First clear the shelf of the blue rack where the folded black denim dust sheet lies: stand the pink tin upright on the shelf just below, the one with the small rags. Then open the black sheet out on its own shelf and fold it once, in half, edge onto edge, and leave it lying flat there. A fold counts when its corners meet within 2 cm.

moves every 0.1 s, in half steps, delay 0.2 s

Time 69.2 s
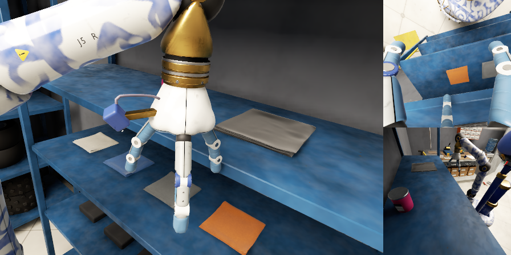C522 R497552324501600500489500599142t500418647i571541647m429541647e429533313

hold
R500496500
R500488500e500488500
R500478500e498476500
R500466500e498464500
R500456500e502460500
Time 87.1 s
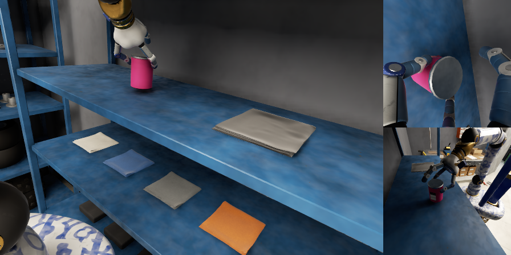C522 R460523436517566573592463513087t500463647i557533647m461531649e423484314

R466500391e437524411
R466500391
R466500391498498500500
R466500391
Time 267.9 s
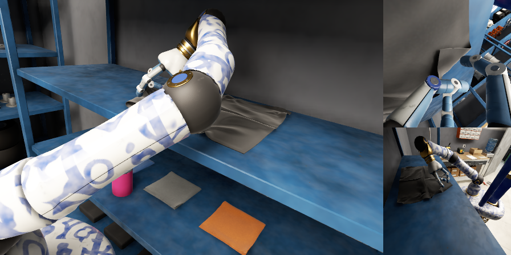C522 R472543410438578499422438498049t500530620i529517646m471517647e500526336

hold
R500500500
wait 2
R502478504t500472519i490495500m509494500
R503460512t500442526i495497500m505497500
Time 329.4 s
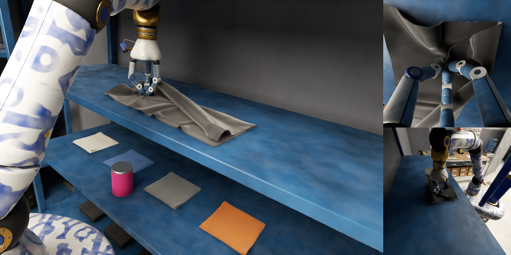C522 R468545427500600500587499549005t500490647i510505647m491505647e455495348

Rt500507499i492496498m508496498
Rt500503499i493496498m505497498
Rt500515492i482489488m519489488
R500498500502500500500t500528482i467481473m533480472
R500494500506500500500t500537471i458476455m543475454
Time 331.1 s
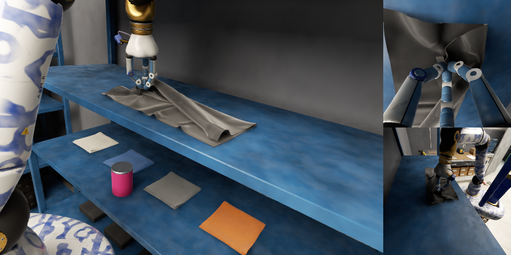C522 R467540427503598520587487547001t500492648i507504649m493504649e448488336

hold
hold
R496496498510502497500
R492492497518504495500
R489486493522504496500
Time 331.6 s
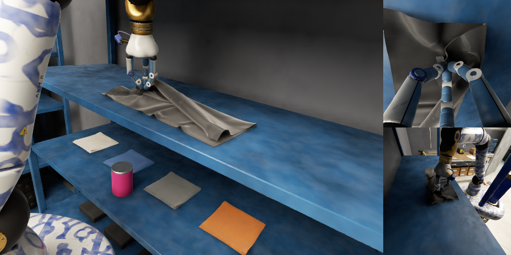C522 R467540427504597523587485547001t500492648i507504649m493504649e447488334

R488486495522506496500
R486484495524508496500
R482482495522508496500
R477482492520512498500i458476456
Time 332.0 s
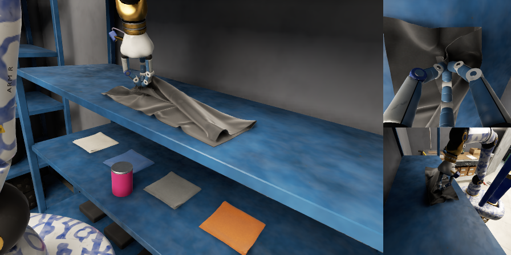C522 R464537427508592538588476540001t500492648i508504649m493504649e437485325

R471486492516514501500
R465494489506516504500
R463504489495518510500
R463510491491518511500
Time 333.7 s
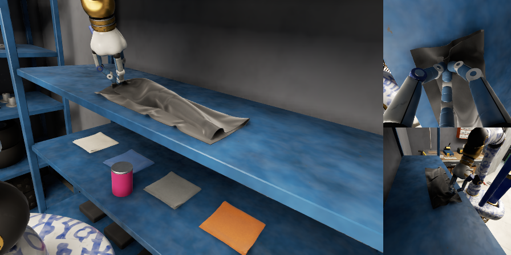C522 R446538424509593536598486514001t500492648i508504649m493504649e431484322

R490510499486502505500
R492508499486500505500
R492508499484502505500
R492508499484502505500
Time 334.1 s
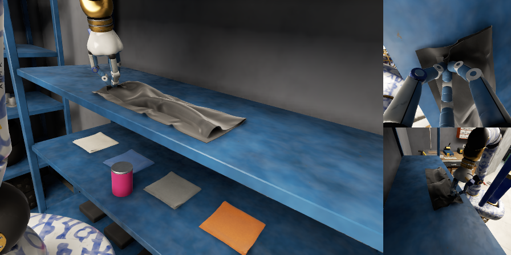C522 R443540424506596526599490513001t500492648i508504649m493504649e436485327

R492508499486502505500
R492508497488502503500
R494506498492500501500
R498502500496500502500
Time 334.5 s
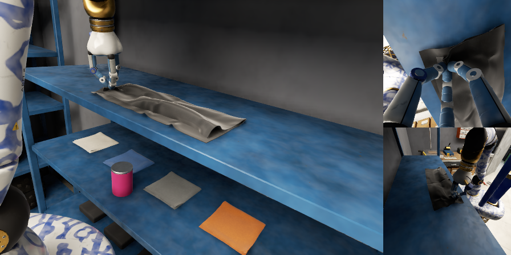C522 R442542423504599516599494512001t500492648i508504649m493504649e441486332

hold
hold
R498504500496500500500
R498508500492500501500
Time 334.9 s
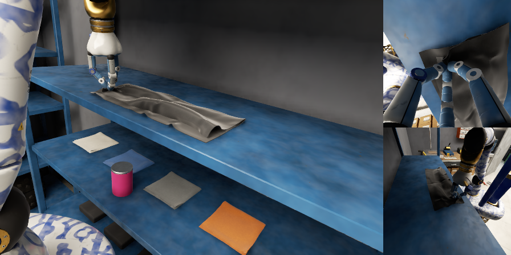C522 R441542423503599514599496512001t500492648i508504649m493504649e442487334

R498510502492502503500
R498510502492502503500
R498510500490502501500
R500510500490502501500
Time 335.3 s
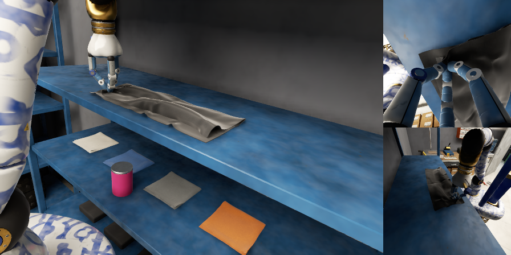C522 R441544423501600508599498512001t500492648i508504649m493505649e444488338

R498510500490500501500
R498510500492500501500
hold
R500506500498500502500
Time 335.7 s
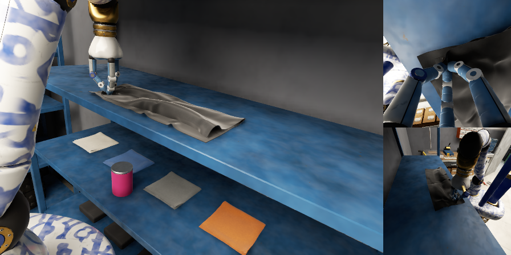C522 R441546423501600501599499511000t500492648i508504649m493505649e447490342

Re510504503
hold
hold
R498506500t500535473i459476457m542475456
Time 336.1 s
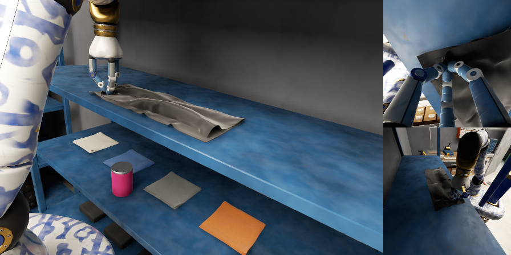C522 R441546423500600500599500511001t500492648i508504649m493505649e448491343

R496506500t500523483i470483472m531482471
Rt500498495i495498491m505497491
R496506500t500480498i516509497m484509497
R496506500t500477500i519511499m480511499
R496502500t500477502i522513502m478513501
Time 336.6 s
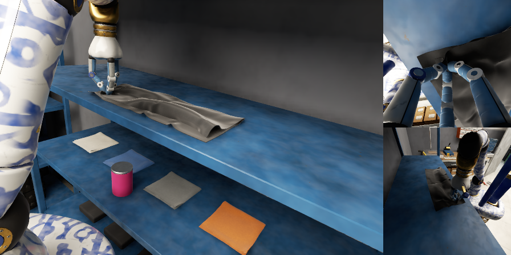C522 R440546423500600500599500511003t500490645i509505646m492505646e448491343

R496500500t500488501i511507501m488507501
R496500500t500493501i506504501m492504501
Rt500497500i501501500m498501500
R496502498t500507498i491495497m509495497
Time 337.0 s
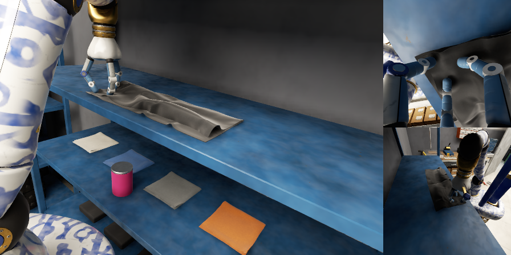C522 R439546423500600500599500511046t500468646i526515646m473516646e448491343

Rt500517495i480488492m520488492
R496500500t500525490i471483484m529483484
Rt500519492i478487488m522487488
R498500500t500508499i492495498m508495498
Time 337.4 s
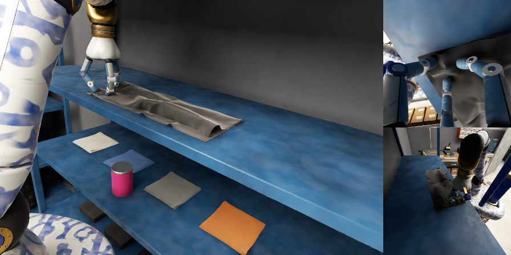C522 R439547423500600500599500511022t500478643i515509642m484509642e447490342

R496500500t500497504i501503504m499502504
Rt500495504i504504505m497504505
Rt500497503i503503504m497503504
Rt500492505i511507507m490507507
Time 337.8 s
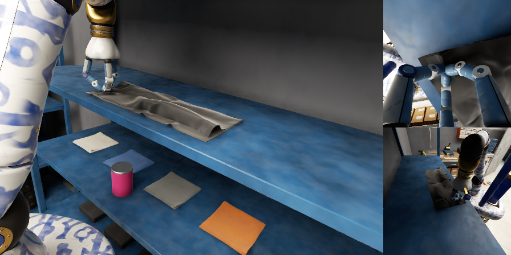C522 R438547423500600500599500511002t500488642i507503639m493503639e447490343

Rt500488504i514509506m486508506
Rt500486502i516509503m485509503
Rt500487501i511507501m489506501
Rt500490500i509506500m491505500
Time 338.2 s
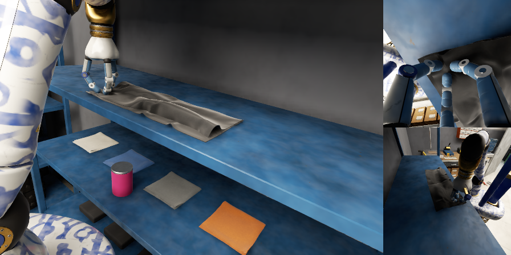C522 R438547423500600500599500511020t500481646i515509645m485509645e447490343

Rt500493500i507504501m493504501
Rt500495501
Ri504502501
Rm497502501
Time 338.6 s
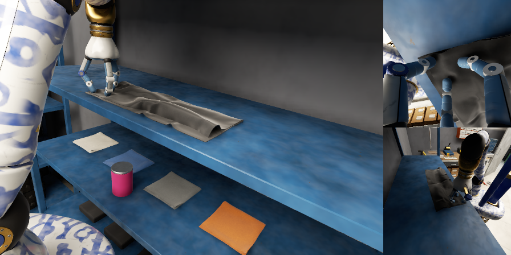C522 R438546423500600500599500511046t500468646i527516646m473515646e447490343

Ri502501501
Rt500499501
R500492498504500498500
R502478498512500497500t500500501i501500501m499501501
R502474498518500497500t500501500i499499500m501500500
R504478496522500498500t500503500i497499500m503499500
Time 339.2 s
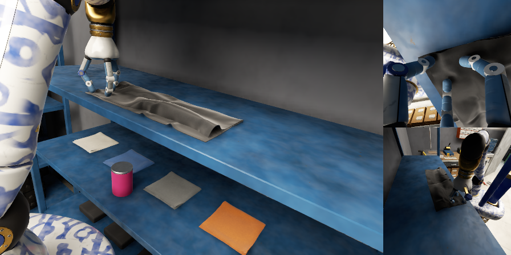C522 R438545423501600502599499511050t500467647i529517647m471517647e446489340

R513484489526498500500i497499499
R524484478532494502500m502499500
R545480463536490503500m501499500
R566474453538486505500
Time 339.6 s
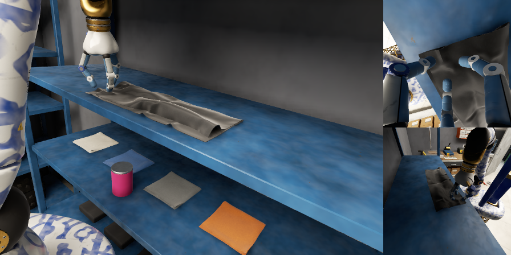C522 R440541422501598520599497512045t500470647i526516647m473516647e436485326

R581472444536484507500
R587474439530480506500
R587480435522478504500
R588488433514478501500
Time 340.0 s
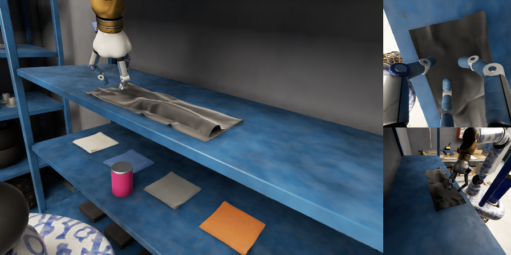C522 R454536412494589544598497521044t500470647i526515646m474515647e419484313

R586494432508478499500
R586496432504478498500
R588498431502478498500
R586500430500478498500
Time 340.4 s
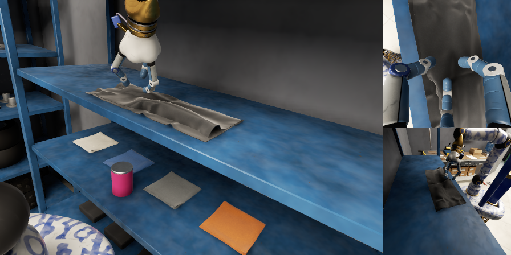C522 R472533399485584552593494536044t500470647i526515646m474515647e422484312

R586500430500476498500
R586500432502476498500
R586500432502478498500
R586500430500478498500
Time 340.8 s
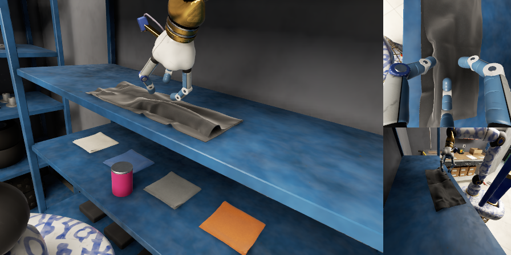C522 R488532386479583551587492549044t500470647i526515646m474515647e430484315

R584508428502474500500
R580518428504470502500
R565528435506470504500
R548536446506474504500
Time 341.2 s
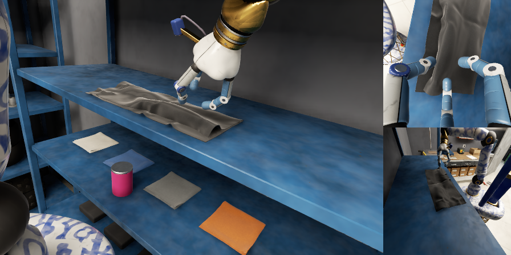C522 R507533369470582549576490564044t500470647i526515646m474515647e451486318

R524540470504484504500
R505540492502492502500
R494528504
R494512504
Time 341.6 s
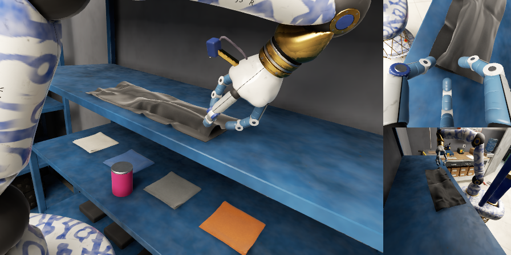C522 R516540360460579547565489575044t500470647i526515646m474515647e461489318

hold
hold
R487498511
R472498522
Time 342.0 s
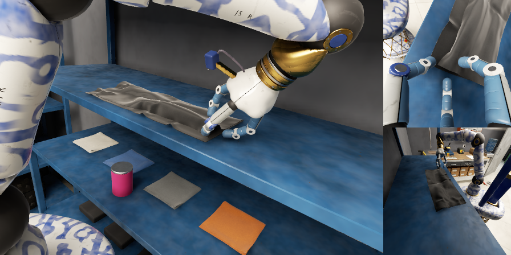C522 R515543360459579547565489575044t500470647i526515646m474515647e461489319

R464498527
R464498525
R471494518
R475486510
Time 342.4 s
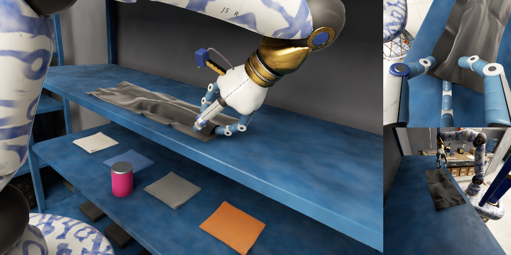C522 R509542365460579547565489575044t500470647i526515646m474515647e455487319

R480480498
R485478489
R485482483
R485490481
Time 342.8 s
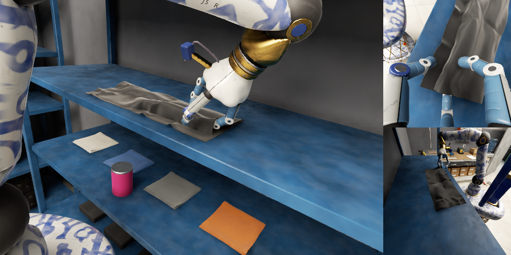C522 R505540366460579547565489575044t500470647i526515646m474515647e452486318

R489496485
hold
hold
hold
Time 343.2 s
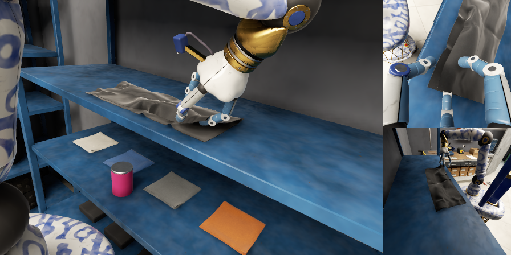C522 R502538363460579547565489575044t500470647i526515646m474515647e448486317

hold
hold
R500510494
R499522486
R504524480
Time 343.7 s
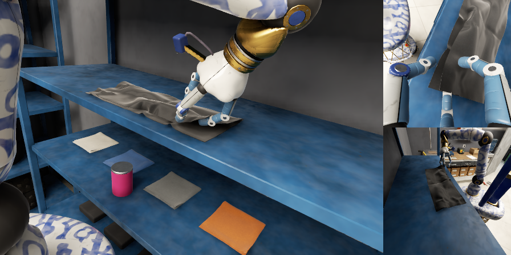C522 R502538363460579547565489575044t500470647i526515646m474515647e448486317

R510518477
R518510475
R522504474
R526502474
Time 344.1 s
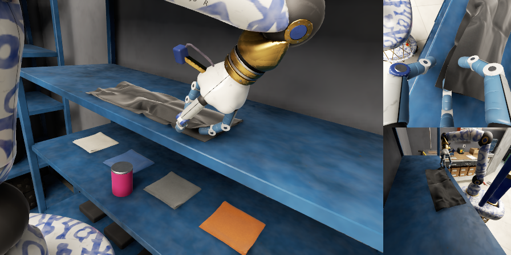C522 R503542359460579547565489575044t500470647i526515646m474515647e449486317

R526498474
R522484480496506494500
R517470487493510487500
R513460493493512483500
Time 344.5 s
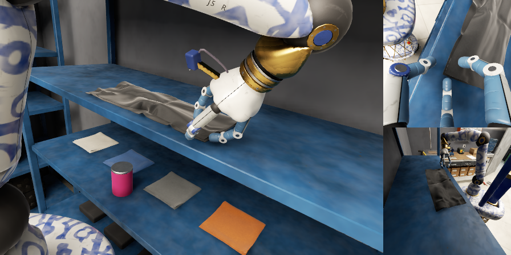C522 R509542353460579547565489575044t500470647i526515646m474515647e453487316

R510464497493512485500
R506478498
hold
R502498500
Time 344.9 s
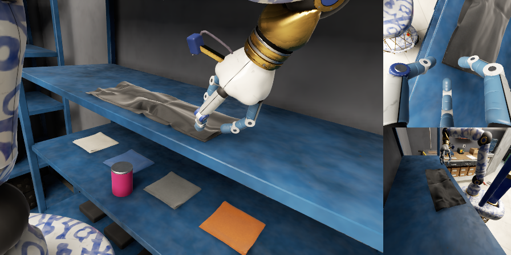C522 R512535352472585545570485570044t500470647i526515646m474515647e449486316

hold
R496500504t500498499i502501500m498501499
R482500523498498498500t500492499i507503500m493504499
R466498546t500487500i511506500m489506500
